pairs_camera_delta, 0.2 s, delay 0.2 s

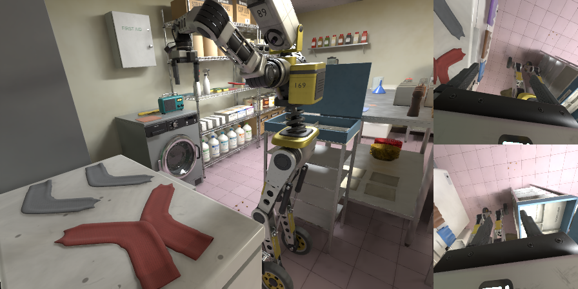R 220 -415 1431, 7 94 34, 61 -31 73, 60. L -128 -283 953, 6 94 34, 61 -31 73, 110. Base. Camera 1266, -6 -94 -34

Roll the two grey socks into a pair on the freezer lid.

R: position x=-1 y=+0 z=-1 | L: position x=+1 y=+0 z=-1 | base forward=+40 left=+3 turn_left=+8.2
